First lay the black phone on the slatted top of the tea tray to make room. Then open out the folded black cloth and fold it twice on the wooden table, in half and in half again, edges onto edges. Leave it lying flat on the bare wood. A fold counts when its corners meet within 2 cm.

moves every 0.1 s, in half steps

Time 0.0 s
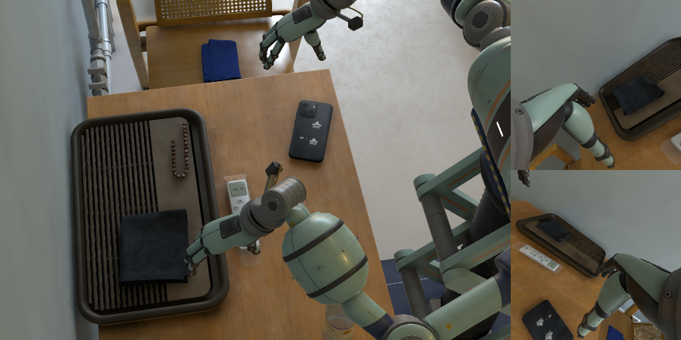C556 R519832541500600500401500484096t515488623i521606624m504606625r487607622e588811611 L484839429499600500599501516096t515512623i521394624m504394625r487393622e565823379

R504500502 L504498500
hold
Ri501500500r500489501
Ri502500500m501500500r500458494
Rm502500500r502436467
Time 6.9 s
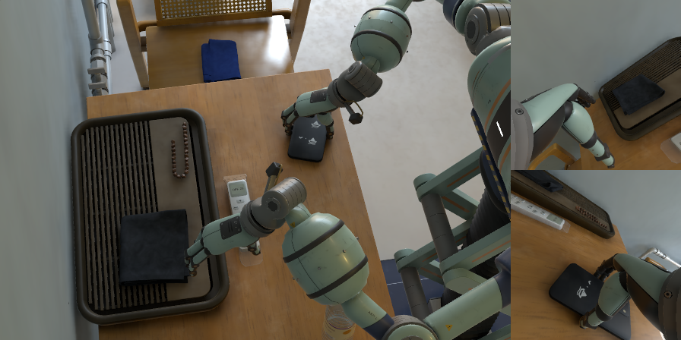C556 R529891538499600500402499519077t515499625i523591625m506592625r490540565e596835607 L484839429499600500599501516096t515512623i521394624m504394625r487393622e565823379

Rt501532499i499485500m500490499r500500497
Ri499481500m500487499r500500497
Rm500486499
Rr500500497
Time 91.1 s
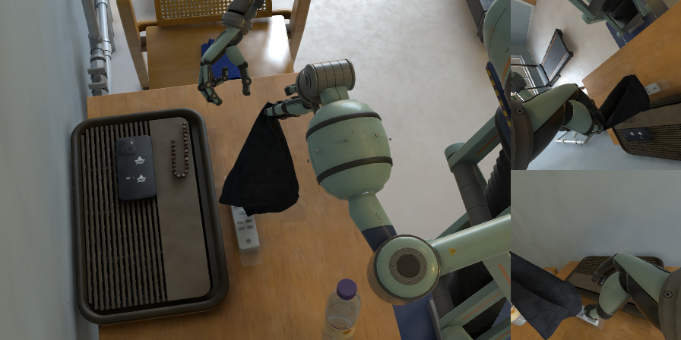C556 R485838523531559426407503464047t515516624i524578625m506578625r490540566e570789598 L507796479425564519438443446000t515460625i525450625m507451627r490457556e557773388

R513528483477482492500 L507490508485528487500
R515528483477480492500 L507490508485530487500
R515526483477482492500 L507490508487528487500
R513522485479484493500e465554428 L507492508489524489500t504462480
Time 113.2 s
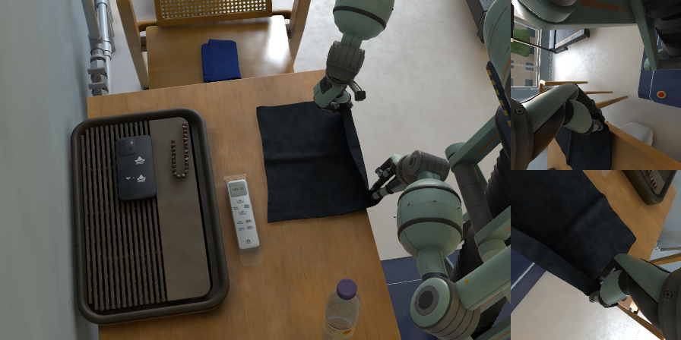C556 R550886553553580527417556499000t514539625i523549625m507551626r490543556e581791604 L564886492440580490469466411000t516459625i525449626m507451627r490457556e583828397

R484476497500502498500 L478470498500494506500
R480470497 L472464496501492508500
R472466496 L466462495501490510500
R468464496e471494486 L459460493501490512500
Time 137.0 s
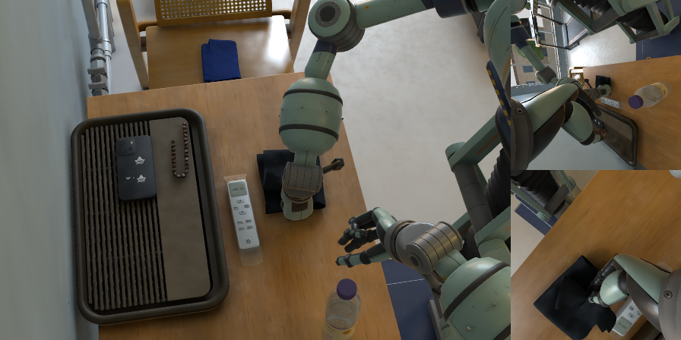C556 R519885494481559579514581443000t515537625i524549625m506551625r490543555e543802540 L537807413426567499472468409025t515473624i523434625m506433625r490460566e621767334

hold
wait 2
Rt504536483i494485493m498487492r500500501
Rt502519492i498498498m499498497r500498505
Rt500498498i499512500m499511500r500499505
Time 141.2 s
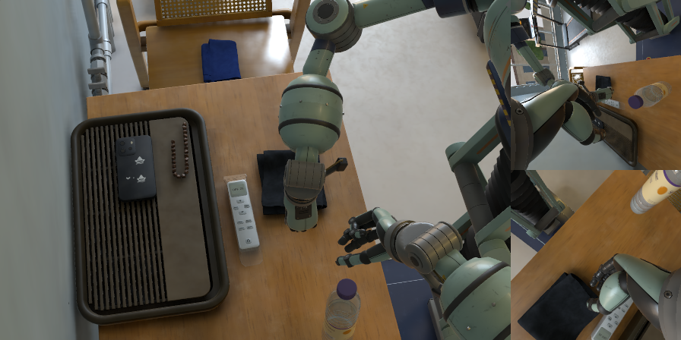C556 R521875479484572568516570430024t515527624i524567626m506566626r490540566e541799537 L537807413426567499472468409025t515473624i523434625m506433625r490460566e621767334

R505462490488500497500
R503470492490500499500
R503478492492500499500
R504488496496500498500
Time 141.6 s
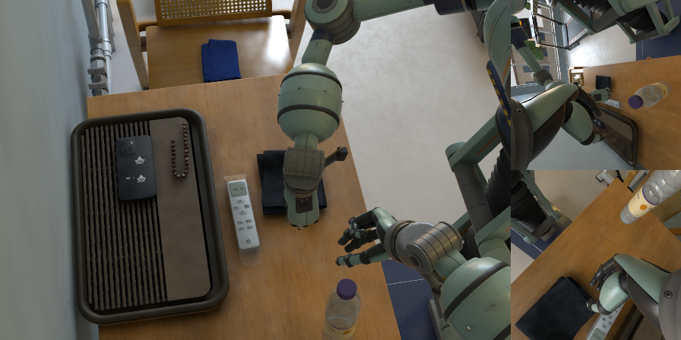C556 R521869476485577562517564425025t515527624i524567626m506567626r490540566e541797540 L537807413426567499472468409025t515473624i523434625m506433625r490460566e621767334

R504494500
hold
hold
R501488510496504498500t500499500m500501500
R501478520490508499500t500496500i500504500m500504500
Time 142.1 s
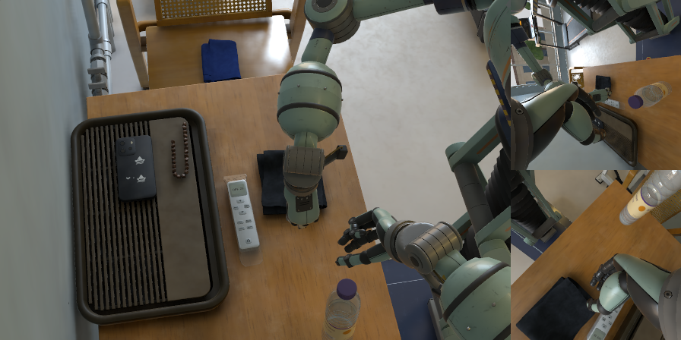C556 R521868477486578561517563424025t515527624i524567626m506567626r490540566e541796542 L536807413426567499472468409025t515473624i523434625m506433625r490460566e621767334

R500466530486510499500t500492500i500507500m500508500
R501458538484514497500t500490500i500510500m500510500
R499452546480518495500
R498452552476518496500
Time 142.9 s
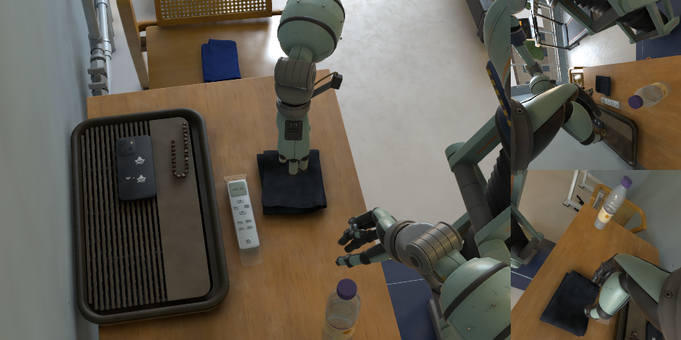C556 R519851498500594535495535406046t515516624i524577626m506578626r490540566e552789578 L536807413426567499472468409025t515473624i523434625m506433625r490460566e621767334

R498484580476522502500
R496486583476522504500
R496488581476520504500
R496490579476520504500
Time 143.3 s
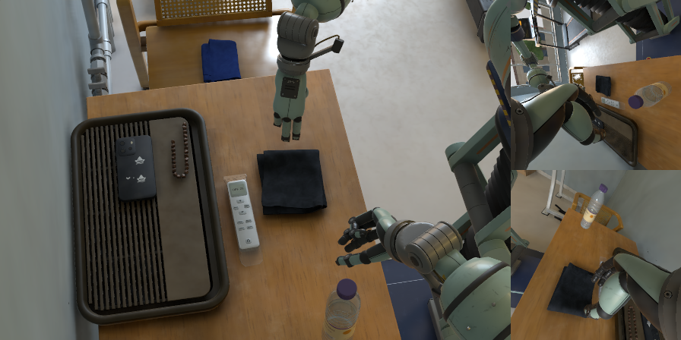C556 R518848515502599517479517404046t515516624i524577626m506578626r490540566e568785598 L537807413426567499472468409025t515473624i523434625m506433625r490460566e621767334

R497492570480518503500
R497492564482516501500
R498494550484514501500
R499496538490510501500
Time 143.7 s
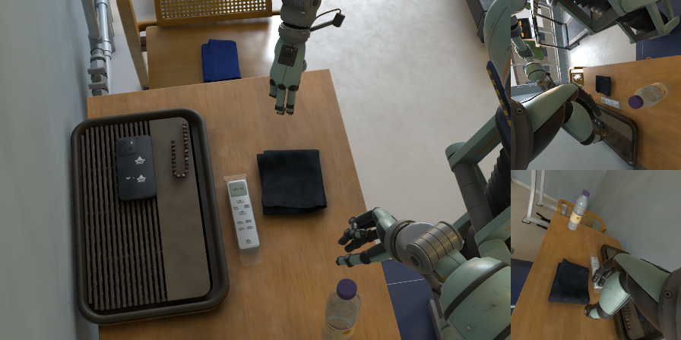C556 R517847529501600502466502406046t515516624i524577626m506578626r490540566e581780607 L537807413426567499472468409025t515473624i523434625m506433625r490460566e621767334

R501498520496506500500
R502498506498502500500
hold
hold
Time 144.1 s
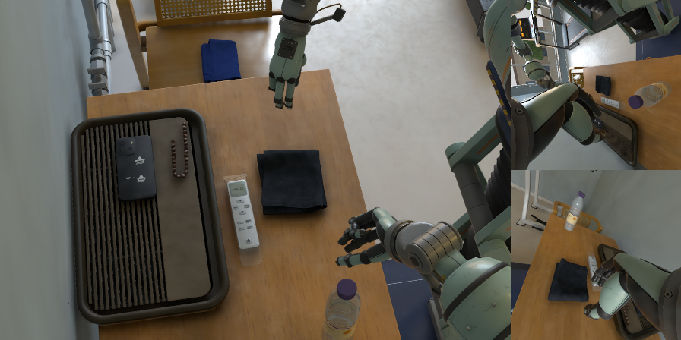C556 R516846532500600500464500407046t515516624i524577626m506578626r490540566e583779609 L537807413426567499472468409025t515473624i523434625m506433625r490460566e621767334

R500516498
R496536496
R494556494
R489568493
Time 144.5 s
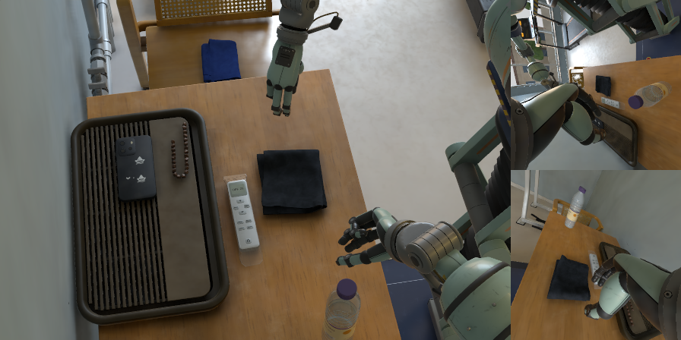C556 R515854531501600500464500407046t515516624i524577626m506578626r490540566e581782607 L537807413426567499472468409025t515473624i523434625m506433625r490460566e621767334

R489574491e461544465
R489574491500500502500e463542465
R487572491
R489574491
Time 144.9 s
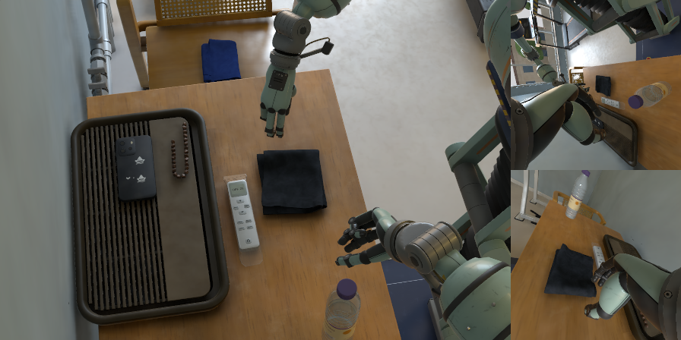C556 R511871529500600500464500407046t515516624i524577626m506578626r490540566e576790602 L536807413426567499472468409025t515473624i523434625m506433625r490460566e621767334

R491562493
R496550494
R500536496
R502526498
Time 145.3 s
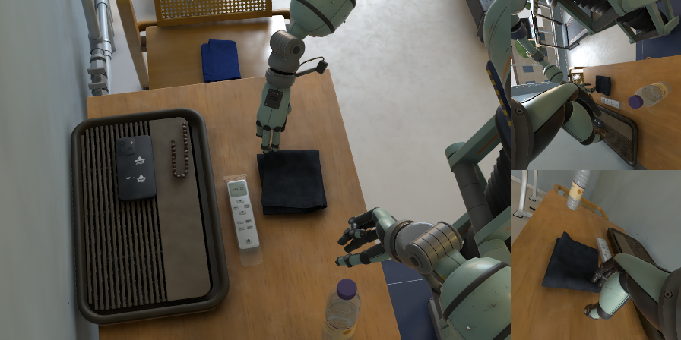C556 R510883528500600500464500407046t515516624i524577626m506578626r490540566e574797597 L536807413426567499472468409025t515473624i523434625m506433625r490460566e621767334

R504516496
R504510496
R504504496
R506500494
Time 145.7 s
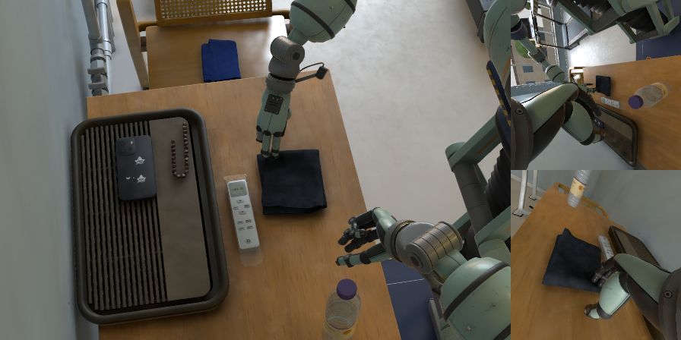C556 R510886527500600500464500407046t515516624i524577626m506578626r490540566e574799596 L537807413426567499472468409025t515473624i523434625m506433625r490460566e621767334

R506500494
R506498496
hold
R504498500
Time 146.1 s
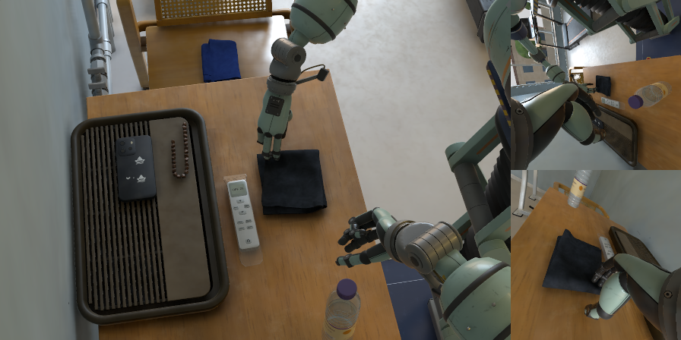C556 R510886526500600500464500407046t515516624i524577626m506578626r490540566e574799596 L537807413426567499472468409025t515473624i523434625m506433625r490460566e621767334

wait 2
R502490500
R502480498
R499472490500496500500
R499470480500490500500
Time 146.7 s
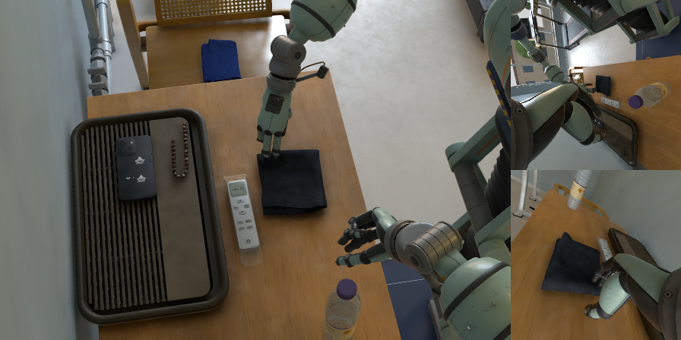C556 R510883525500600500465500406046t515516624i524577626m506578626r490540566e573798596 L537807413426567499472468409025t515473624i523434625m506433625r490460566e621767334

R495476460500482500500
R494484440500474500500
R493490430500470500500e445524436
R493494430500472500500e445522432
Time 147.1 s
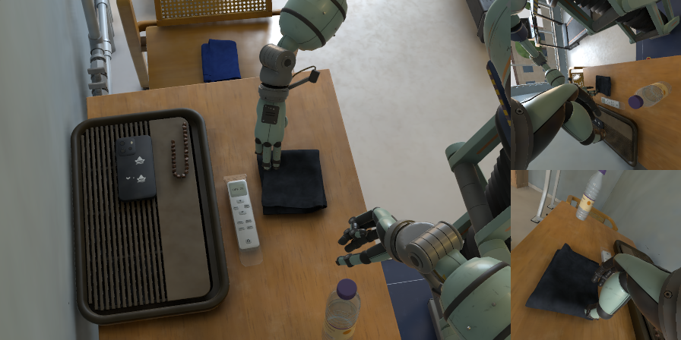C556 R508879513500600500482500402046t515516624i524577626m506578626r490540566e566800589 L537807413426567499472468409025t515473624i523434625m506433625r490460566e621767334

R493498436500476502500
R496504444500480502500
R499512456500488500500
R500516468500494500500
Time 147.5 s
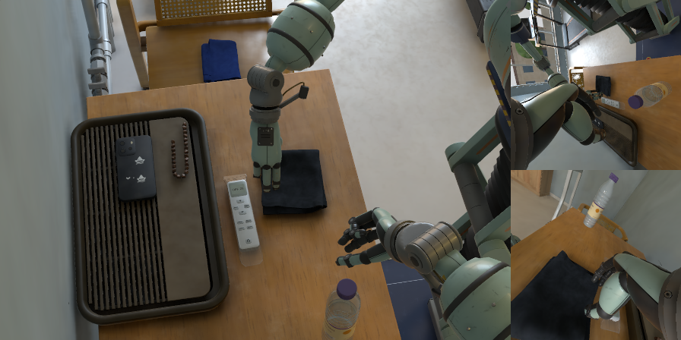C556 R506881501500600500497500400046t515516624i524577626m506578626r490540566e560804579 L537807413426567499472468409025t515473624i523434625m506433625r490460566e621767334

R502516478
R503512486
R504508494
hold
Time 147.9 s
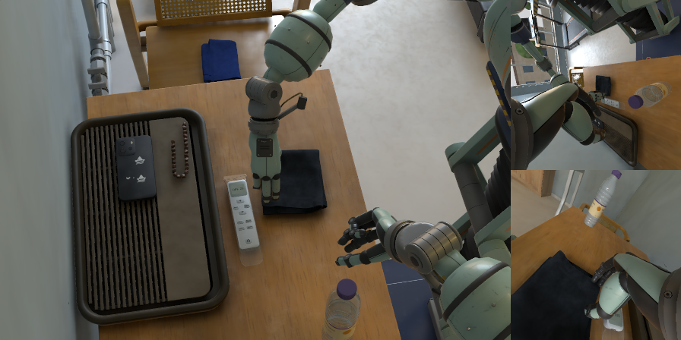C556 R506884497500600500498500400046t515516624i524577626m506578626r490540566e559806576 L536807413426567499472468409025t515473624i523434625m506433625r490460566e621767334

hold
hold
R502500500
R502502500
R504506500
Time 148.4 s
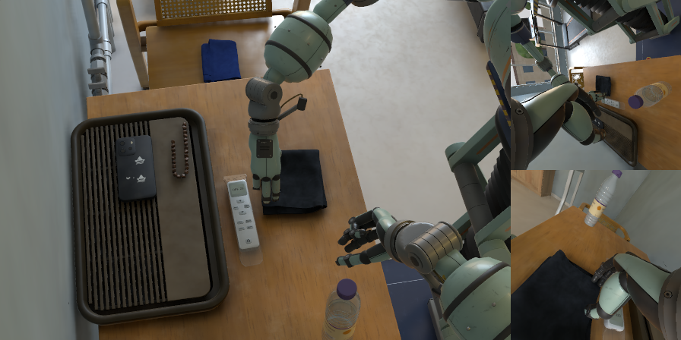C556 R506885497500600500498500400046t515516624i524577626m506578626r490540566e559806575 L536807413426567499472468409025t515473624i523434625m506433625r490460566e621767334

R504506500
R504506502
R502506502
R502508500
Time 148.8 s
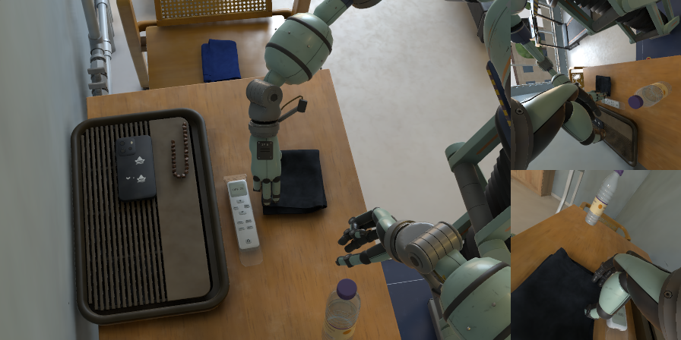C556 R506887497500600500498500400046t515516624i524577626m506578626r490540566e559807575 L537807413426567499472468409025t515473624i523434625m506433625r490460566e621767334

R502506500
R504506500
R504506500
R504506500
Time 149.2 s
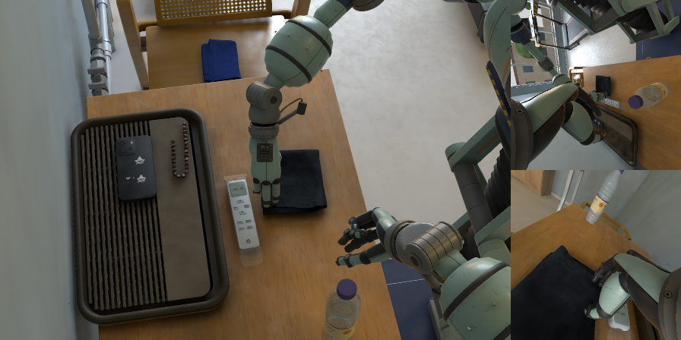C556 R506888497500600500498500400046t515516624i524577625m506577626r490540566e559808574 L537807413426567499472468409025t515473624i523434625m506433625r490460566e621767334

R504496500
Ri500501500
Rt501500500
hold
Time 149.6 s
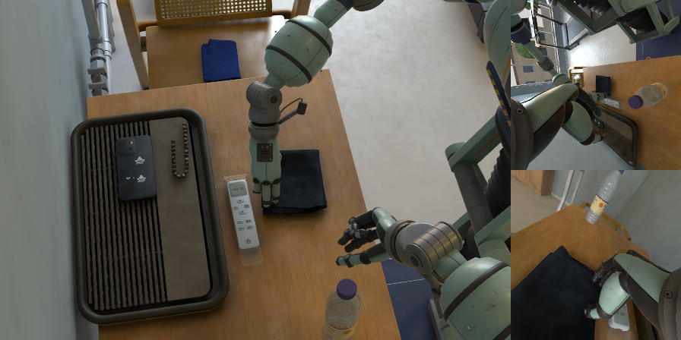C556 R506888497500600500498500400046t515516624i524577625m506577626r490540566e559808574 L537807413426567499472468409025t515473624i523434625m506433625r490460566e621767334

hold
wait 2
R502492502
R502484502m501501499
R502474502
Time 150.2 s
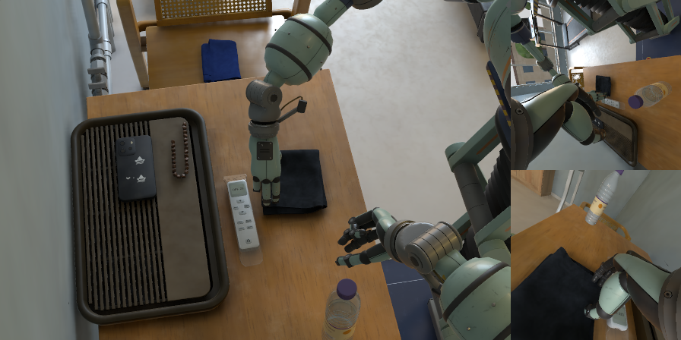C556 R506886497500600500498500400047t515516624i524578625m507578625r490540566e559808575 L536807413426567499472468409025t515473624i523434625m506433625r490460566e621767334

R504466506
R507458514502504500500
R509452519502506500500m499500501
R512446531500508500500
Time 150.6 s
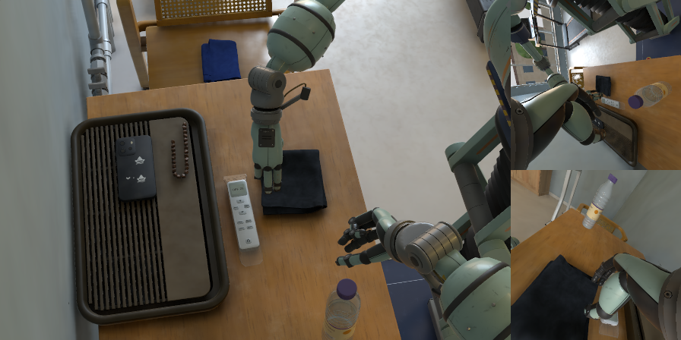C556 R507877500500600500495500400047t515516624i524578625m507578625r490540566e560803580 L536807413426567499472468409025t515473624i523434625m506433625r490460566e621767334

R513440541500510500500
R516436551500514500500
R520432557500516500500
R522430561500516500500e523456544
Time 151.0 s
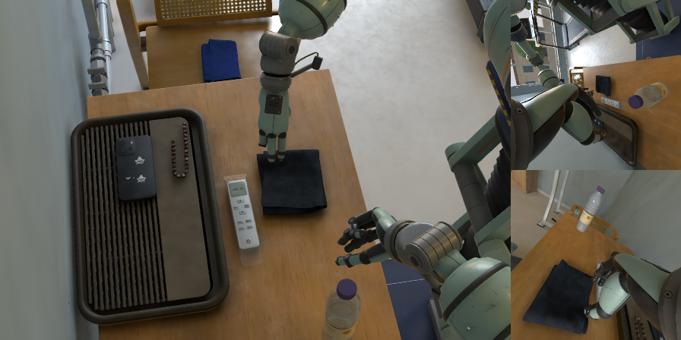C556 R510862512499600500484500401047t515516624i524578625m506578626r490540566e566795592 L536807413426567499472468409025t515473624i523434625m506433625r490460566e621767334

R520432559500516500500
R518438555500514498500
R518446549500512498500
R513456537500510500500
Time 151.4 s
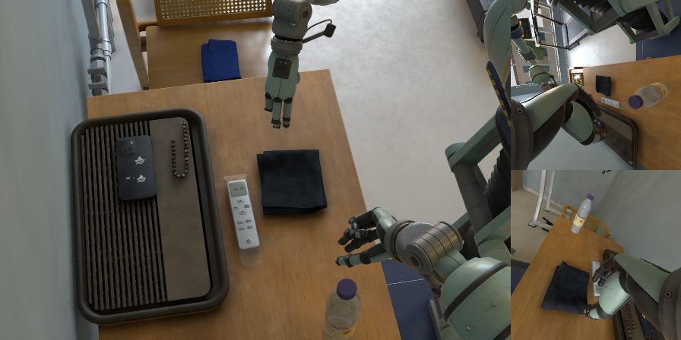C556 R514849523500600500474500403047t515516624i524578625m506578626r490540566e575784603 L537807413426567499472468409025t515473624i523434625m506433625r490460566e621768334

R510468527500506500500
R507484516
hold
hold
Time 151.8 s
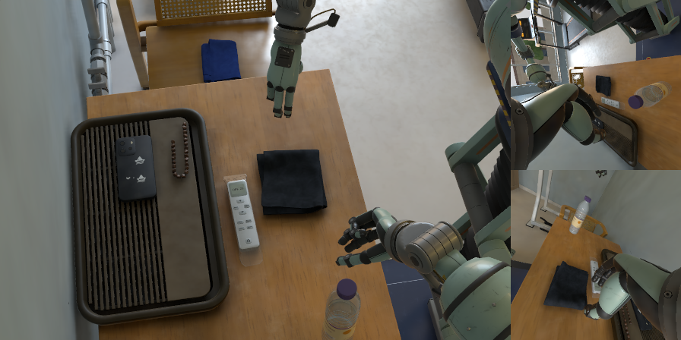C556 R515846526500600500473500404047t515516624i524578625m506578626r490540566e579781606 L537807413426567499472468409025t515473624i523434625m506433625r490460566e621768334

R502500500
R502498500500502500500
hold
hold
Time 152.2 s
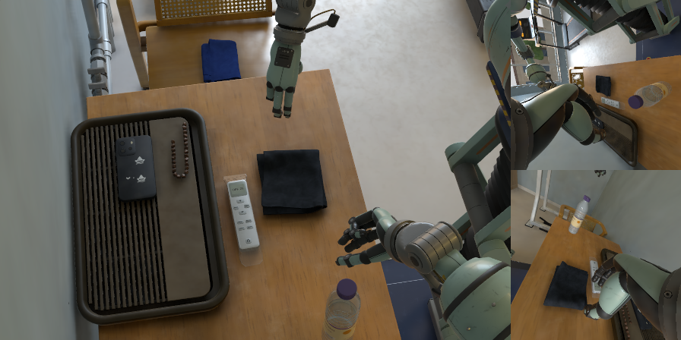C556 R515846526500600500472500404047t515516624i524578625m506578626r490540566e578781606 L537807413426567499472468409025t515473624i523434625m506433625r490460566e621768334

hold
hold
hold
hold
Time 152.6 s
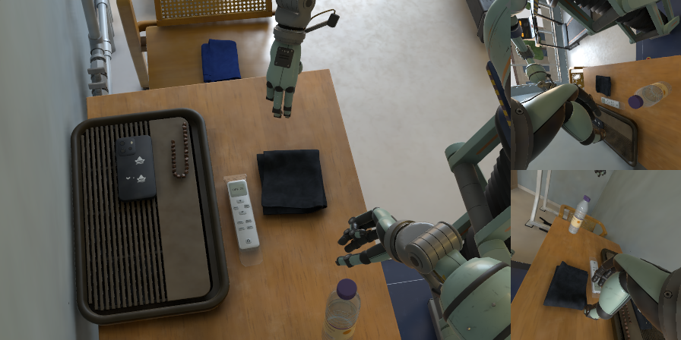C556 R515846526500600500472500404047t515516624i524578625m506578626r490540566e578781606 L536807413426567499472468409025t515473624i523434625m506433625r490460566e621768334

hold
hold
hold
hold
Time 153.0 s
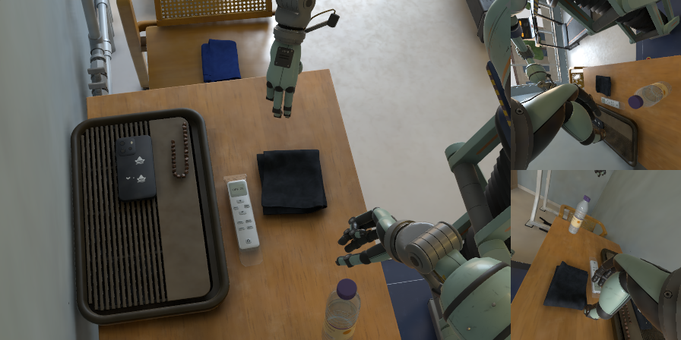C556 R515846526500600500472500404047t515516624i524578625m506578626r490540566e578781606 L537807413426567499472468409025t515473624i523434625m506433625r490460566e621768334

done
